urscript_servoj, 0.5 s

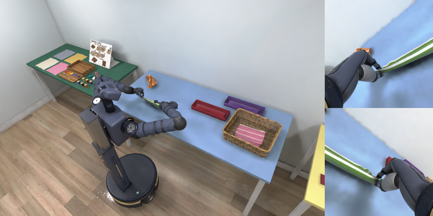R joints 116 53 -121 128 46 -57 86, 523 -171 99, 18 6 -98, 98 11 18, 0, tips 15 37 125, 17 51 126, 7 45 62, -10 43 56, -22 42 51. L joints 102 58 -104 137 43 -79 94, 482 189 100, 19 -2 -98, -98 -11 -19, 0, tips 14 -39 125, 16 -54 126, 7 -45 63, -10 -43 56, -22 -42 51. Torso joints 577. Base. Camera -381 -1072 1336, 48 55 -69, 68 -72 -10
servoj([2.0172, 0.9316, -2.1148, 2.2286, 0.8002, -0.9927, 1.4980]) # right
rq_move(255) # right
set_thumb([0.015, 0.037, 0.125]) # right
set_index([0.017, 0.051, 0.126]) # right
set_middle([0.007, 0.045, 0.062]) # right
set_ring([-0.010, 0.043, 0.056]) # right
set_little([-0.022, 0.042, 0.051]) # right
servoj([1.7750, 1.0054, -1.8181, 2.3881, 0.7486, -1.3844, 1.6334]) # left
rq_move(255) # left
set_thumb([0.014, -0.039, 0.125]) # left
set_index([0.016, -0.054, 0.126]) # left
set_middle([0.007, -0.045, 0.063]) # left
set_ring([-0.010, -0.043, 0.056]) # left
set_little([-0.022, -0.042, 0.051]) # left
set_torso([0.577])
set_base([0.000, 0.000, 0.0000])

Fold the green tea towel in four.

servoj([2.1910, 0.9552, -2.0475, 2.2342, 1.2314, -1.0907, 1.2800]) # right
set_thumb([0.016, 0.049, 0.121]) # right
set_index([0.019, 0.039, 0.121]) # right
set_middle([0.007, 0.045, 0.063]) # right
servoj([1.9133, 1.0123, -1.6812, 2.3918, 1.1468, -1.4770, 1.5312]) # left
set_thumb([0.016, -0.053, 0.120]) # left
set_index([0.018, -0.041, 0.121]) # left
set_little([-0.021, -0.041, 0.051]) # left
